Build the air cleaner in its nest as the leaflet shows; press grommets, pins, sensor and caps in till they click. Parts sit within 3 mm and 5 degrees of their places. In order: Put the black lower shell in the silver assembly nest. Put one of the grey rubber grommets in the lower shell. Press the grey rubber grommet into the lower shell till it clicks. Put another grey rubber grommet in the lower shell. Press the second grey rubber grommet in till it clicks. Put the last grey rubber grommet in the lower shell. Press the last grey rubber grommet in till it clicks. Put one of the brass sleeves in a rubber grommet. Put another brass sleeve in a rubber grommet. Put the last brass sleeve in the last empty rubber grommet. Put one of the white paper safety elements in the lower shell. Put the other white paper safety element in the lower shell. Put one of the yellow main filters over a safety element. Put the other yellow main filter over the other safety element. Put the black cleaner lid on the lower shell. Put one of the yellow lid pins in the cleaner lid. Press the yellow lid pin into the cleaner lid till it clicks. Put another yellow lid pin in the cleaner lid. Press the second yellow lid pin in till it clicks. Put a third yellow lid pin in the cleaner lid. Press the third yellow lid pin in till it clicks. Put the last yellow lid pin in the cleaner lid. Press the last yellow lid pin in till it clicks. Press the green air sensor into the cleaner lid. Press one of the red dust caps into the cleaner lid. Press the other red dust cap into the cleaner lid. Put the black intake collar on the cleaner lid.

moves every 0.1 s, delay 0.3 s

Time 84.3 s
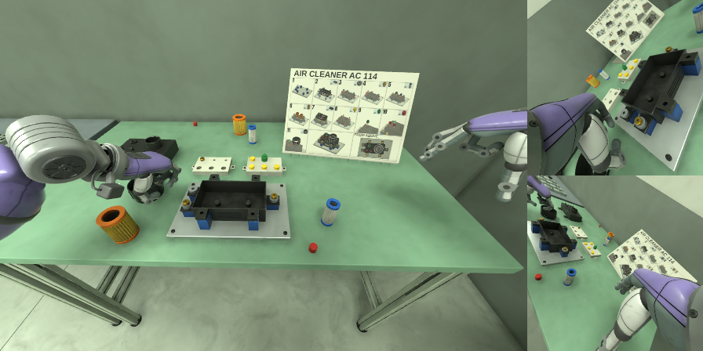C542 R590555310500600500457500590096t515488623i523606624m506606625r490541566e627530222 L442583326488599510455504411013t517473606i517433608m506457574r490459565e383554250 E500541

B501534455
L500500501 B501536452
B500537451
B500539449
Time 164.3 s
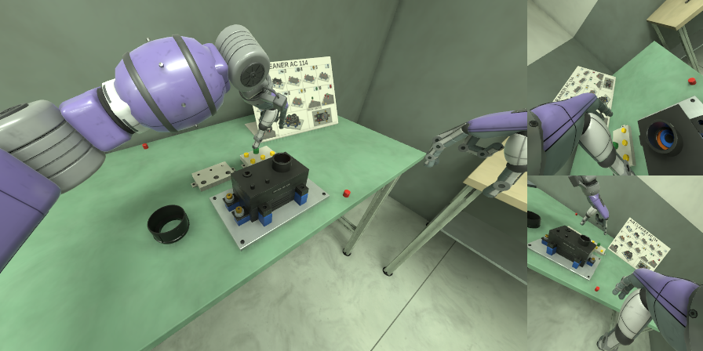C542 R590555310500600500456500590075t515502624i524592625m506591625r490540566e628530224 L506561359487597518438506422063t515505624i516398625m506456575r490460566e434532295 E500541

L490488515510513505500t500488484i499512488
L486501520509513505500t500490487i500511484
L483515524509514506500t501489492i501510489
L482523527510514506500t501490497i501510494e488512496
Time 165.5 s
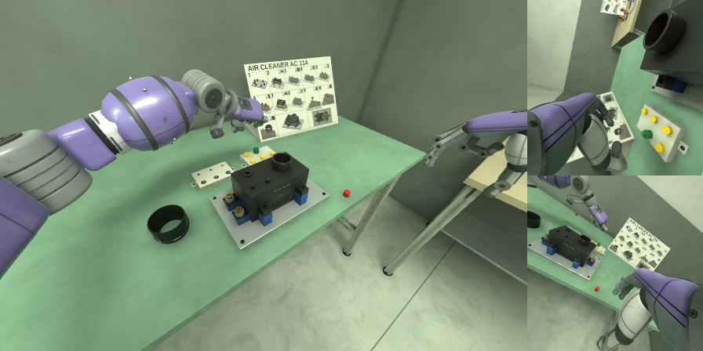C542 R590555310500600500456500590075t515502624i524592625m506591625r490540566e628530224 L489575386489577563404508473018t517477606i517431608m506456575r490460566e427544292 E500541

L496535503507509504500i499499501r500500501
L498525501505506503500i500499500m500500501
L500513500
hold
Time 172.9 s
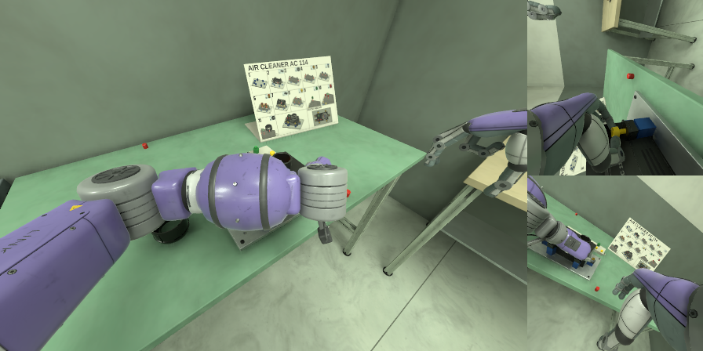C542 R590555310500600500456500590075t515502624i524592625m506591625r490540566e628530224 L527584337459566563417502444005t517468606i518440608m506456566r490458559e451555294 E500541

hold
hold
L500503500
L500505500
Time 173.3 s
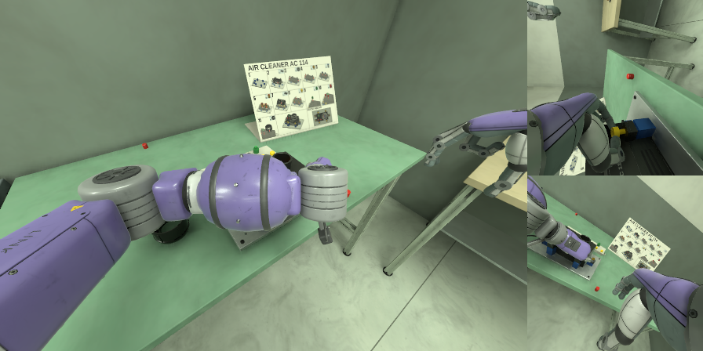C542 R590555310500600500456500590075t515502624i524592625m506591625r490540566e628530224 L527584337460566563417502444005t517468606i518440608m506456566r490458559e451555294 E500541

L500507500m500500501
L499507500500500500500t500498500i501505498m500499500
L499506500m500500499r500500499
Lt501497499i501506497m500500498r500499498
Lt501496498m500500497
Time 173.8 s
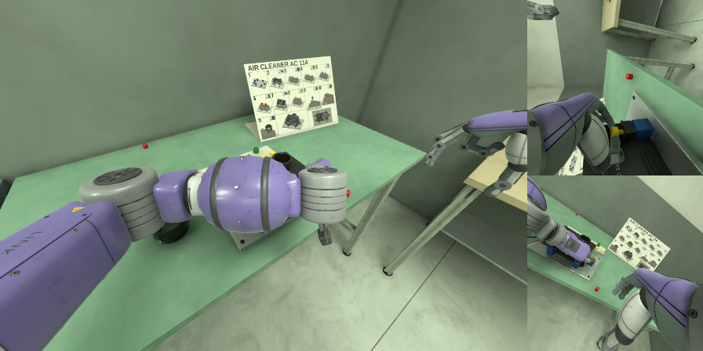C542 R590555310500600500456500590075t515502624i524592625m506591625r490540566e628530224 L527586337460566563417503444005t517468605i518440607m506456567r490458559e451557294 E500541

Li501507497r500499498
Lt501497499i501505498r500500499
Lt500499500i500502500m500500501r500500501
Lt500501500i500499500
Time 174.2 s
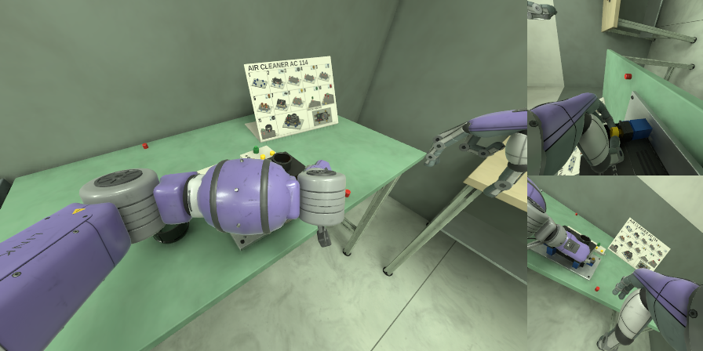C542 R590555310500600500456500590075t515502624i524592625m506591625r490540566e628530224 L527587337460566563417503444004t516467606i518440607m506456564r490457557e451557294 E500541

Lt500502500i500499500
Lt500503501i500499500
Lt500503501i500498500
Lt500505500i499495499m500501502r500501501
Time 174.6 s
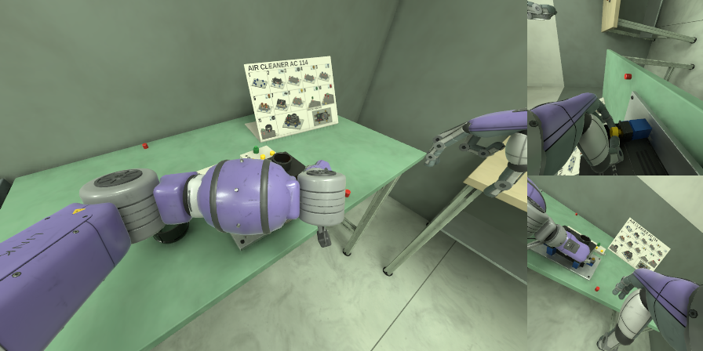C542 R590555310500600500456500590075t515502624i524592625m506591625r490540566e628530224 L527587337460566563417503444006t516468606i518438608m506456564r490457557e451557294 E500541

Lt501503500i499495500m500501505r500502504
Lm500501507r500501505
Lm500500506r500501505
L500499500m500500504r500501504
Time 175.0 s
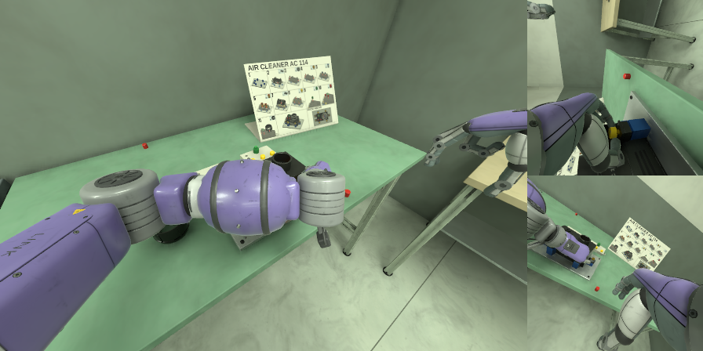C542 R590555310500600500456500590075t515502624i524592625m506591625r490540566e628530224 L527587337460566563417503444012t516473606i518435607m506456566r490458558e451557294 E500541

L499493500499500499500m500500503r500501503
L497487499498500499500
L493489496494500498500r500500501
L491495494491500496500
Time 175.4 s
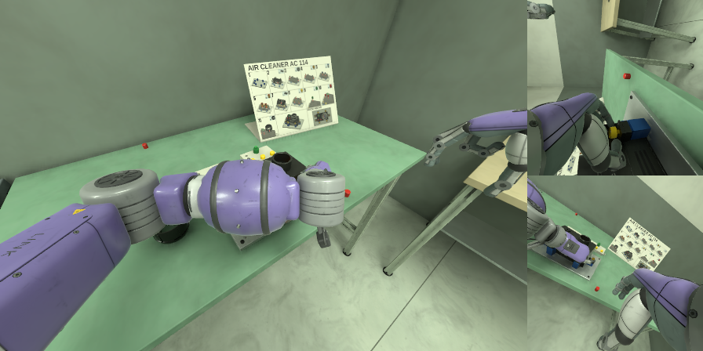C542 R590555310500600500456500590075t515502624i524592625m506591625r490540566e628530224 L527587337460566563417503444014t517473607i517432608m506457573r490459564e451557294 E500541

L491499494492500496500
L493501495494500497500
L496507498e495500499
L499513499
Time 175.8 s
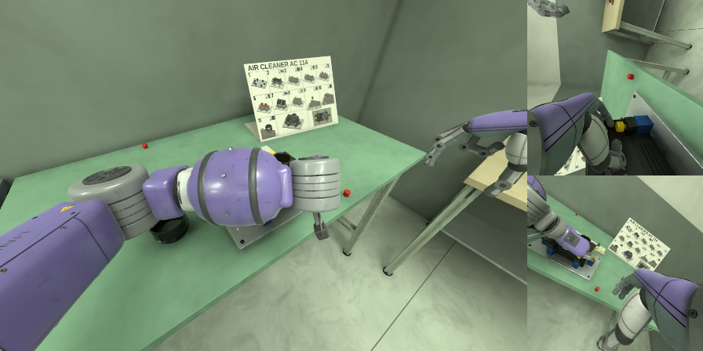C542 R590555310500600500456500590075t515502624i524592625m506591625r490540566e628530224 L524583335463574557417501444014t517473607i517432608m506457574r490460566e446556294 E500541

L500515499
L500516499
L500514500
L500515499498500502500i499498504
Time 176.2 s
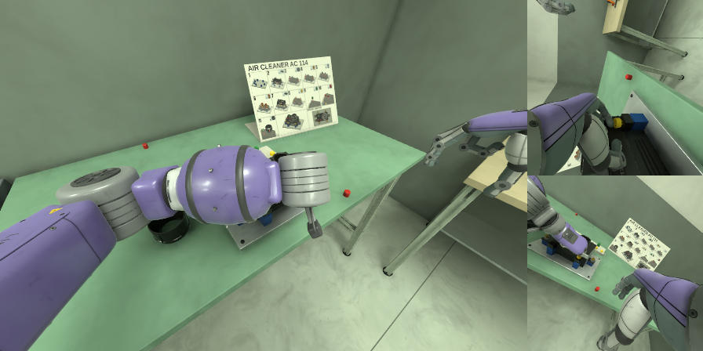C541 R590555310500600500456500590075t515502624i524592625m506591625r490540566e628530224 L523585334465576555417502444013t517473607i518434606m506457574r490460566e445557294 E500541

hold
L499515498i499497505
hold
Li499497506
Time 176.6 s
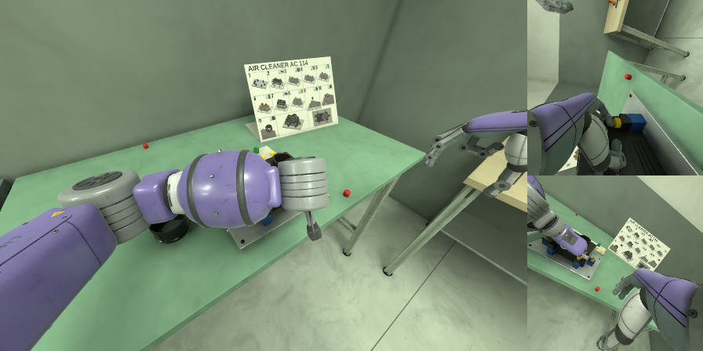C541 R590555310500600500456500590075t515502624i524592625m506591625r490540566e628530224 L523586335465576555417503444013t517473607i518434605m506457574r490460566e445557294 E500541

Li499496506
hold
L499514499t500501500i498495507
L499505499i498494507
L499494499497500502500
L499479501497498499500i499494504
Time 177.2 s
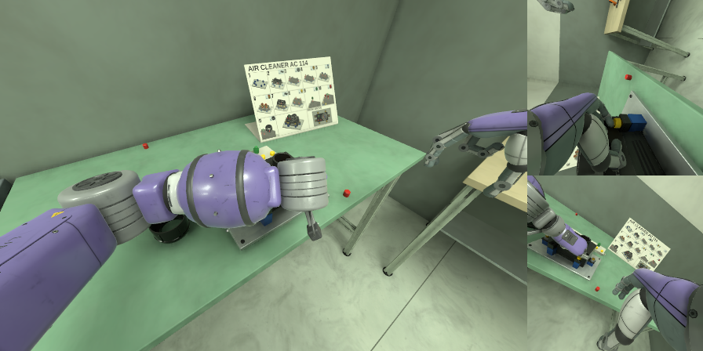C541 R590555310500600500456500590075t515502624i524592625m506591625r490540566e628530224 L523586335466576555417503444013t517473607i517433606m506457574r490460566e445557294 E500541

L499463504496495496500i500499500
L496457507493493492500i501502497e502478506
L492460512491491489500i501503496
L487473520491490488500i500503497
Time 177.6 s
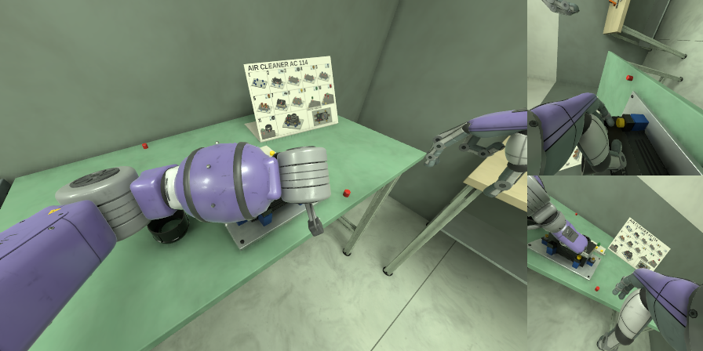C542 R590555310500600500456500590075t515502624i524592625m506591625r490540566e628530224 L522580334466579551418502442017t517474607i516428612m506457574r490460566e445553294 E500541

L482485528491490487500i500502498
L477501534491491488500i500501499
L474512539491491488500
L474517539491491488500
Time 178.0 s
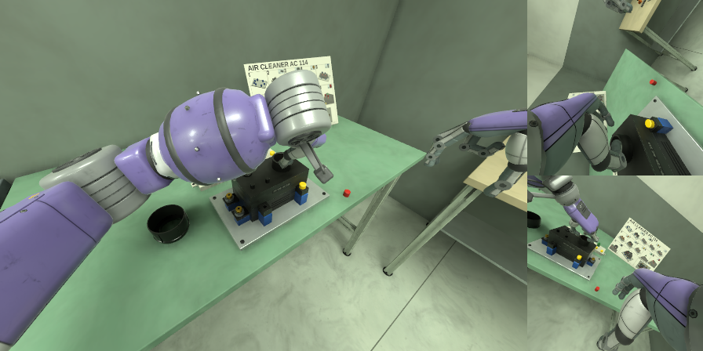C542 R590555310500600500456500590075t515502624i524592625m506591625r490540566e628530224 L518565340474590536428506431015t517474607i517431608m506457574r490460566e443548295 E500541

L473518539492491487500
L474518538492491487500
L474519538492490487500
L475524537492490488500
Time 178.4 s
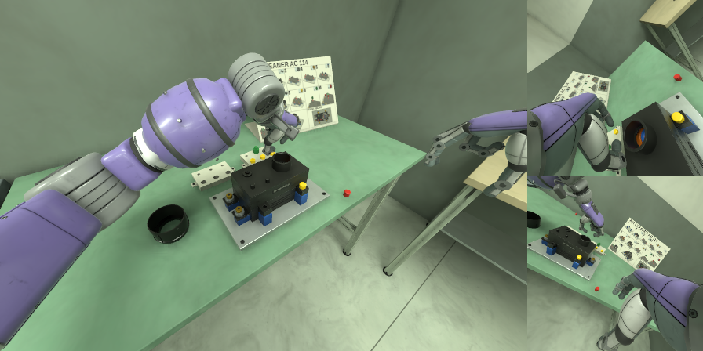C542 R590555310500600500456500590075t515502624i524592625m506591625r490540566e628530224 L508570356487597519439508421015t517474607i517432608m506457574r490460566e438553293 E500541

L476529535492491488500
L481536528492491488500
L486540520492491489500
L492536510494494492500
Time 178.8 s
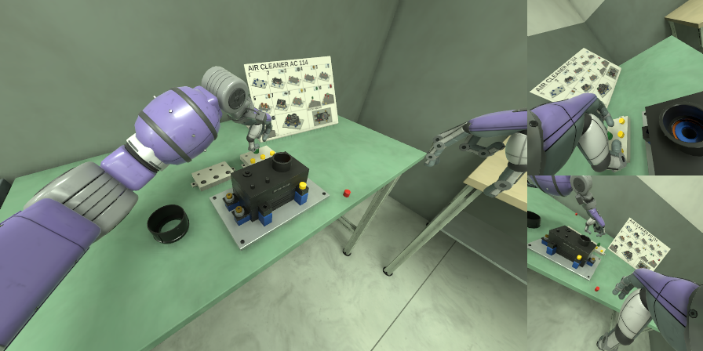C542 R590555310500600500456500590075t515502624i524592625m506591625r490540566e628530224 L497580371504600505452507412015t517474607i517432608m506457574r490460566e439555293 E500541

L498525504497496495500
L500514501
L501504500500499499500
hold
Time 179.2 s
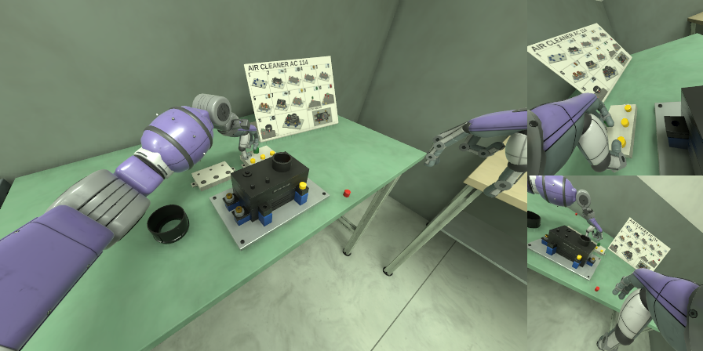C542 R590555310500600500456500590075t515502624i524592625m506591625r490540566e628530224 L493595378518598496463503407015t517474607i517432608m506457574r490460566e442559292 E500541

hold
hold
hold
hold
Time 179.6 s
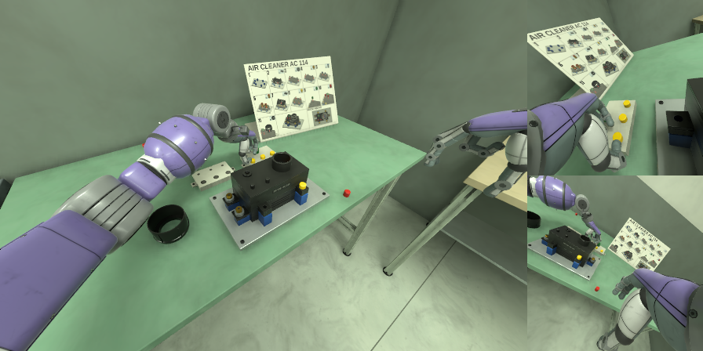C542 R590555310500600500456500590075t515502624i524592625m506591625r490540566e628530224 L493597379520598495464503407015t517474607i517432608m506457574r490460566e442560292 E500541

L500505500e498499500
L500510500
L500512500
L501510500
L501506500
hold
